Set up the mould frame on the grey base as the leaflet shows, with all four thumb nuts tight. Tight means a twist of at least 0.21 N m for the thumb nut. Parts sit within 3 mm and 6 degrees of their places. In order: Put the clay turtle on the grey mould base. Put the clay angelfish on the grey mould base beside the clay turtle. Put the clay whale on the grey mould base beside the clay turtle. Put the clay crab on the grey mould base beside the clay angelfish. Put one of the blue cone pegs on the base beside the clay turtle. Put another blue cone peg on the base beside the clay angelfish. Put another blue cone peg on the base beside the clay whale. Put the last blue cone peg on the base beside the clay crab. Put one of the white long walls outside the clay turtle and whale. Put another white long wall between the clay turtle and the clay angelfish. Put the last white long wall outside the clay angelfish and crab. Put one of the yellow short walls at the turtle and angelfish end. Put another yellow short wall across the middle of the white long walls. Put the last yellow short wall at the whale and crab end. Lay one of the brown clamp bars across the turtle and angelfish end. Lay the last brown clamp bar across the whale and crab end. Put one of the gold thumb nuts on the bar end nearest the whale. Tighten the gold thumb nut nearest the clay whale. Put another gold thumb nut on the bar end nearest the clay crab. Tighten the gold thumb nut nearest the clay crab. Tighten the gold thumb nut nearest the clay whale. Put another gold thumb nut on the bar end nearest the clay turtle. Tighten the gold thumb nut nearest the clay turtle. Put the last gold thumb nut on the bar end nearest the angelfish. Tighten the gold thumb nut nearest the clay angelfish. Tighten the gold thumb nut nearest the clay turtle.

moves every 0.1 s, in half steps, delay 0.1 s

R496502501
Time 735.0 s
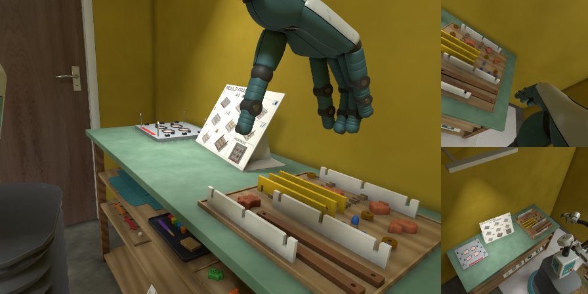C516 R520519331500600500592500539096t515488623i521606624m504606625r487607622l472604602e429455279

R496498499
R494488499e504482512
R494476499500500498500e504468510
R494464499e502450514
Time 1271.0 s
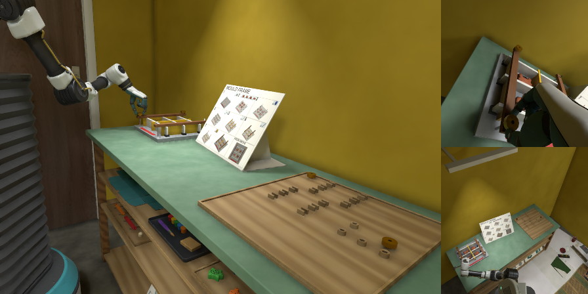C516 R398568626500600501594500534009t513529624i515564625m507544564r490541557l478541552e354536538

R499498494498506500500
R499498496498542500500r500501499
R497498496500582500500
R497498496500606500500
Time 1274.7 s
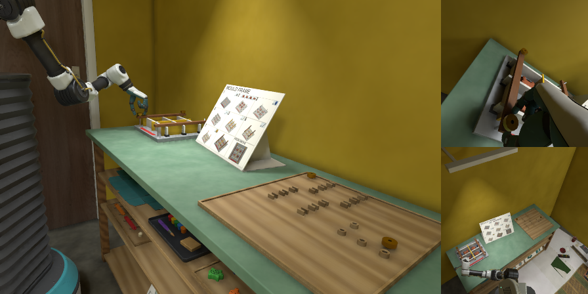C516 R398568625500600499581500559020t515522624i515571625m506543573r490540565l479539559e361537530

R499496496500392500500l500500501
R499498496500394502500
R500498498500396502500
R500496498500398502500
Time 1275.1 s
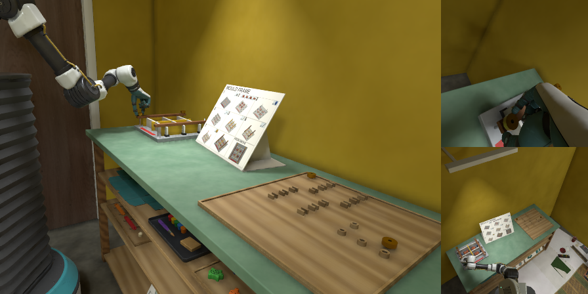C516 R398568625501600499512501599020t515522624i515571625m506543574r490540566l479539560e377531522

R499494496500400502500
R499494496501414504500
R499494496503450504500
hold
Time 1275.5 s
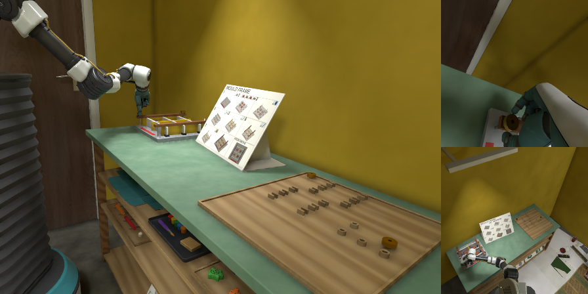C516 R398568626500600500457500590020t515522624i515571625m506543574r490540566l479539560e385524527

R499498494500498502500
hold
hold
hold
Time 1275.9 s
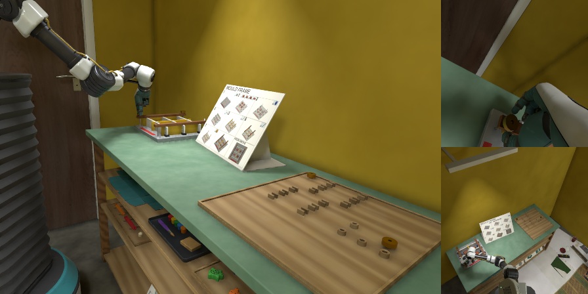C516 R398568626499600500456499590020t515522624i515571625m506543574r490540566l479539560e385523527

hold
R499496494500504498500t500504500i500496500
R499496494500506498500
R497496494500506500500i500496500
Rt500503500i500496500
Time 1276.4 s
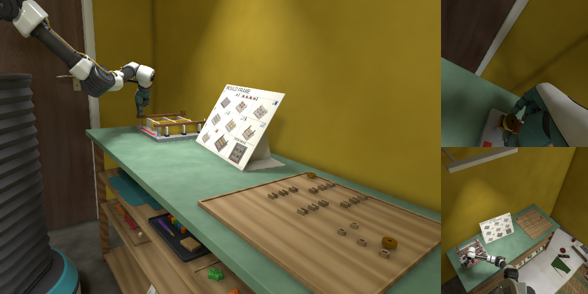C516 R398568625500600500458500591015t515526624i515568625m506543574r490540566l479539560e385524526

R499498496i500495500
Rt500503501i499500500
Rt500505499i500493498
Rt502519494i503479493m500500497r500500497l500501498
Rt503532487i506467486l501500497
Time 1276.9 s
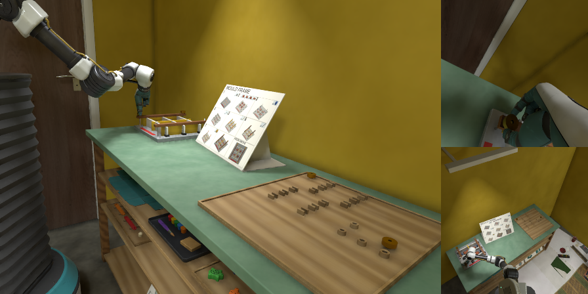C516 R398568625500600500459500591011t515528624i515566625m506543574r490540565l479539559e385524526

Rt504534485i507465483m500500497r500500497l501500497
Rt503535485i507464483m500500497r500500497l501500497
R499496496500520498500m500500497r500500497
R499498496500556498500t503535484m500500497r500500497l500500498
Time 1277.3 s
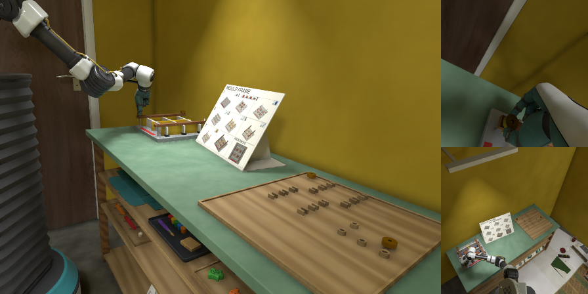C516 R398568625500600500463500593009t515529624i515564625m506543569r490540561l479539555e385524526

R497498494500574500500m500500497r500500497l500500498
R499496496502552500500
Rt510535485m500500497r500501498l500501498
Rt513535485m500500497r499501498
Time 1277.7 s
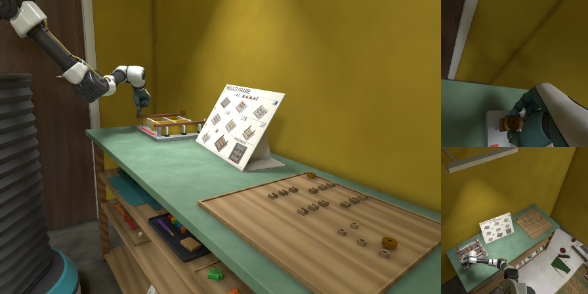C516 R397568626500600500496500600009t508529623i517563625m506543566r491540558l479540553e381529522

hold
Rt513536484i505466483m500501498r499501499l500501499
hold
R501498496500502498500t513536483m500501499r500501499l500501499
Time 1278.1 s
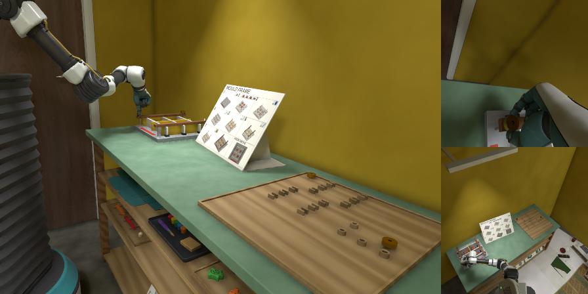C516 R397568626500600500496500600009t510529624i517564625m507544563r490541557l478541552e381529522

R499498496500504500500
R499498494500504500500
R499498496500504500500t514536483i505466483r500502499
hold
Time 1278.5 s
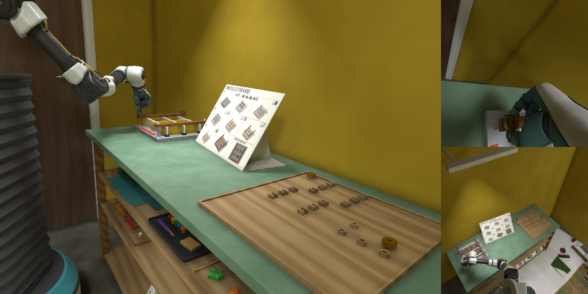C516 R397568625500600500498500600010t511529624i517564625m506545563r490542556l478542551e381529522

hold
R499496494500506500500
R499496494500514500500
R499498494500518500500
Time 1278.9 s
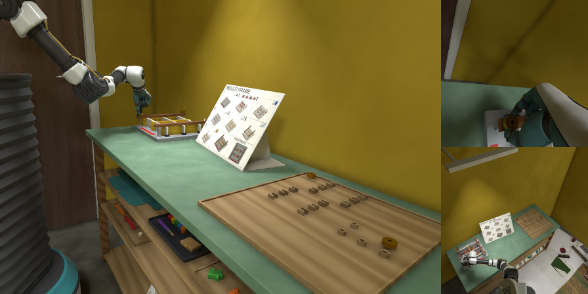C516 R398568625500600500504500600010t514529624i515564625m507545563r490543556l478542551e380529521

R499496496500516498500
R499496496500512498500
hold
Rt511536483i507467484
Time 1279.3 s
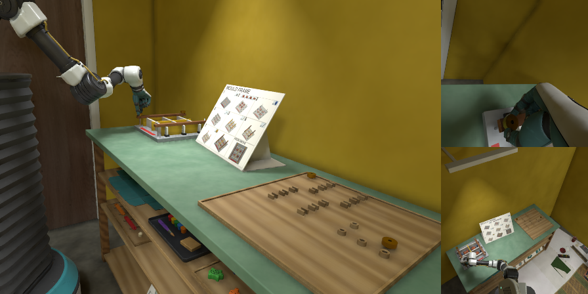C516 R398568626500600500510500600010t514529624i515564625m507545563r490543556l478542551e378531522

hold
hold
R499498494500512500500
R499498494500524500500
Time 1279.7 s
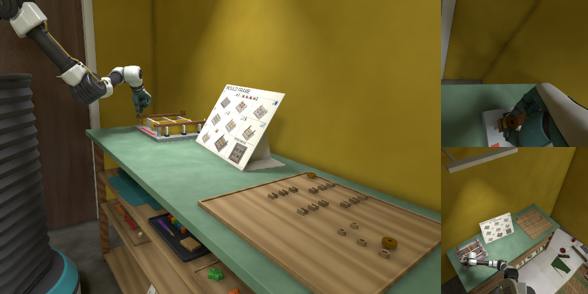C516 R398568625500600500514500599010t516529624i515564625m507545563r490543556l478542551e378531522

R497498494500532500500
R497496496500532500500
R497496496500522500500
hold
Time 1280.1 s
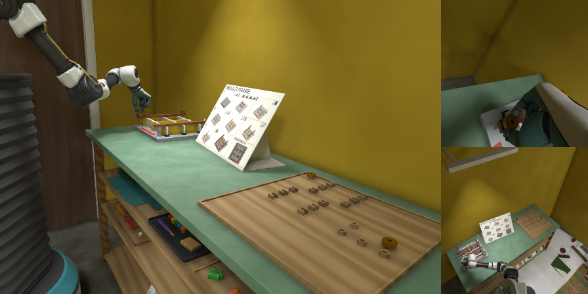C516 R398568625500600500530500595010t515529624i515564625m507545563r490543556l478542551e374533522

hold
R499498496500516500500
R499498496500528500500
R497496496500536500500
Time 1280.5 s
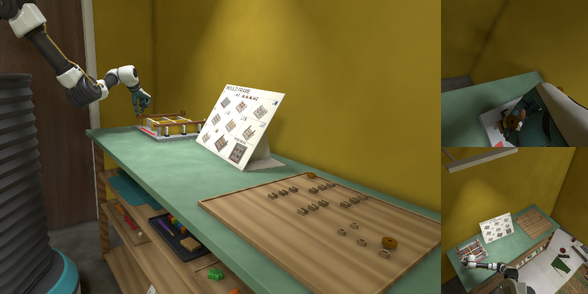C516 R398568625500600500538500592010t515529624i515564625m507545563r490543556l478542551e372534523

R497496496500534498500
R499496496500522498500
R499496496500510500500
R499498496500504500500
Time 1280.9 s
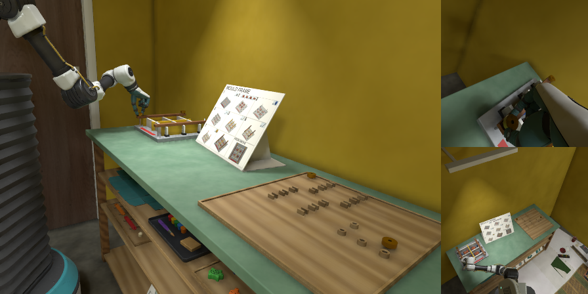C516 R398568626500600500552500586010t514529624i515564625m507545563r490543556l478542551e368536525

hold
hold
R499496496500512500500
R499496496500522500500
R499498496500526500500
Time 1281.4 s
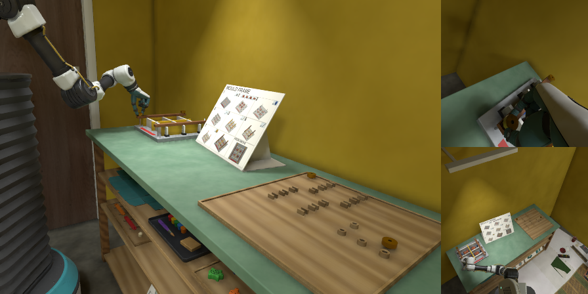C516 R398568626500600500557500582010t514529624i515564625m507545563r490543556l478542551e367536526

R499498494500526498500
R499496494500518498500
hold
hold
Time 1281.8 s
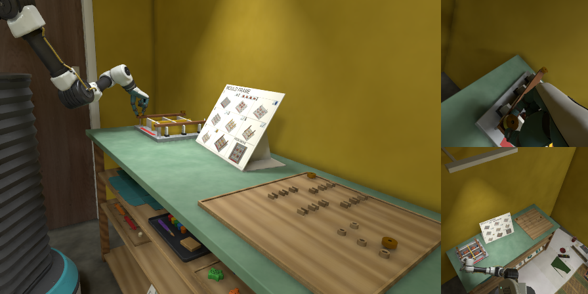C516 R398568626500600500566499575010t513529624i515564625m507545563r490543556l478542551e364537527

R499498494500498500500t510528490i505474490
R499498496500492500500t503510498i501491498
R497496496500480500500t499499500i497501500
R496498499500470500500t498497499i493503499
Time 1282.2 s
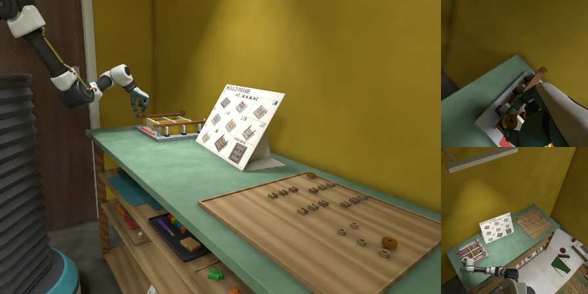C516 R398568625500600500561500579012t514528624i517566626m507545563r490543556l478542551e366536526

R499498496500466500500t499495499i498504499
R499498496500470500500t501493500i499506499m500499505r500498504l500500503
R499496496500482500500t502495501i500505500m500498507l500499503
Rt502498501i500501500m500499508r500498507l501498506
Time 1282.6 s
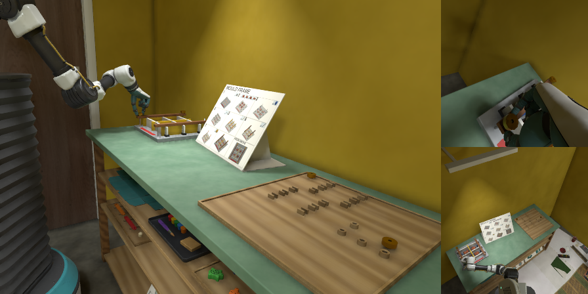C516 R398568625501600500544500590021t514522624i515572625m507543567r490542559l478541553e370535524

Rm500500506r500499504l500499503
Rm500501504r500500504l500500503
Rt500501500m500500502r500500502l500500502
R498498498500498500500t500505500i500497500m500500502r500499503l501499503
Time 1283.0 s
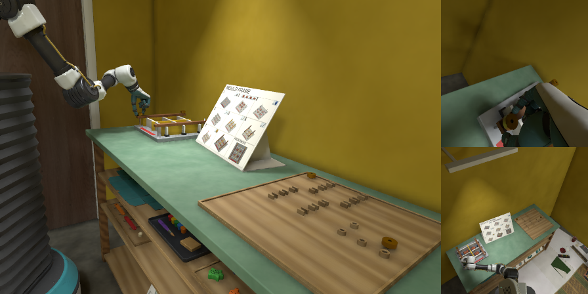C516 R398568625500600500544500590021t515522624i515572625m507543573r490541563l478540557e370535524

R498498498500496500500
Rt500504500i500496500
R498496498t500504500i500497500
Rt500504500i500497500
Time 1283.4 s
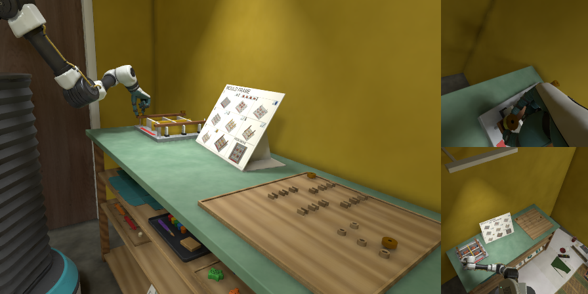C516 R398568625500600500542500591013t515527624i515568625m507543574r490540566l479539560e371535524

Rt500499500i500496500
Rt500501500i500501500
Rt501515496i502488497m500500498r500501499l500500499
R497498496t503529490i504475491m500500497r500500497l500500497
Rt505537483i506466484m500500497l501500497
Rt504536484m500500497r500500497
R498496498500506500500i506466484m500500497r500500497l501501497
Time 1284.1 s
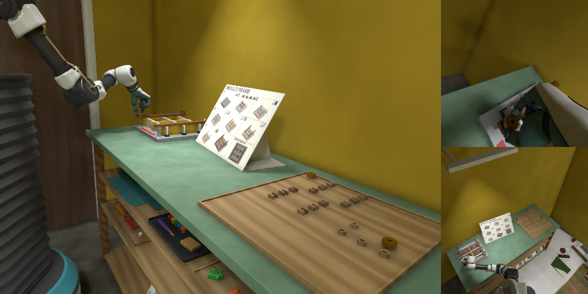C516 R398568625500600500543500591009t515530624i515565625m507543571r490540563l479539557e370535524

R498498498500534500500m500500497
R498498498502562500500m500500497r500500497l500500498
R498496498502552500500m500500497r500500497l500500498
Rt508536484m500500497l500500498
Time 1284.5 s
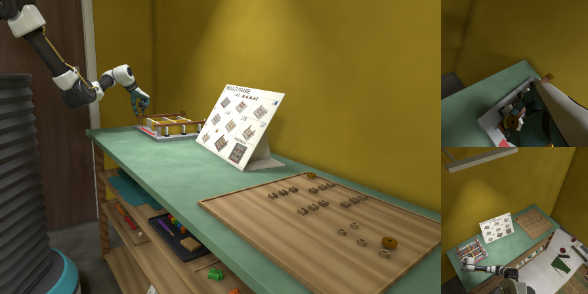C516 R397568626500600500565500576009t510530624i517565625m507543568r490540560l479540554e363537528

hold
Rt512536484m500500497r500501498l500501499
hold
R499498496500504500500t512536483m500501498l500501499
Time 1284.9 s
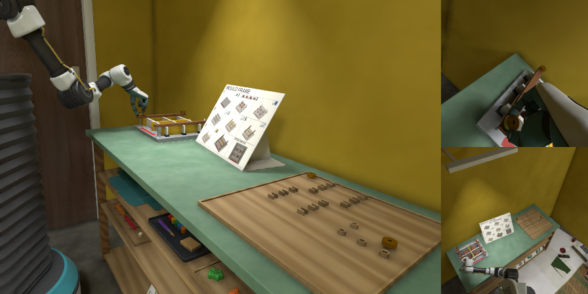C516 R397568626500600501568500574009t510530624i517564625m507543564r490541557l479541552e363537528

R499498496500508500500t513536483r499502499l500501499
R499498496498510500500
R499498496498512500500
R499496496500510500500
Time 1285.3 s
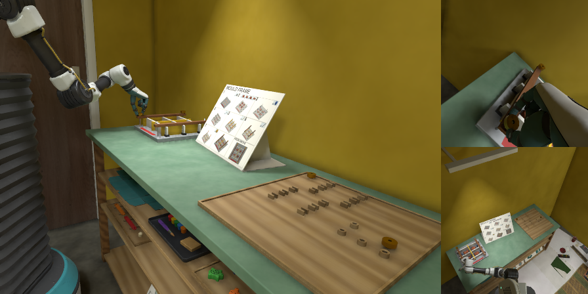C516 R397568626500600500572500570009t510530624i518564625m507544563r490542556l478542551e362537529

Rt514536483m500501500r500501500
hold
Rt516536483
hold
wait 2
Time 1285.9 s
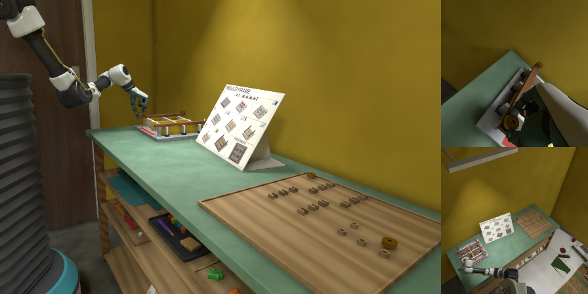C516 R397568626500600500573500568009t511530624i518564625m507545563r490543556l478542551e362537529

R498498498500504498500
R498498498500506498500t517537482
R498498498500506500500
hold
hold
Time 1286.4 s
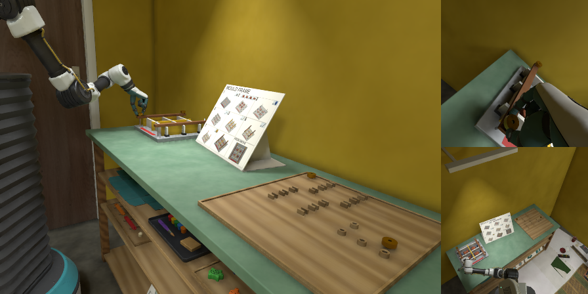C516 R397568626500600500574500567009t511530624i518564625m507545563r490543556l478542551e361537530

Rt514529489i502473489
Rt505510498i500491498
Rt500499500i500501500
R499498496t500497500i500503500
Rt501496500i500505500
R499498496500502500500t504491500i499509500m500499505r500498503l500500503
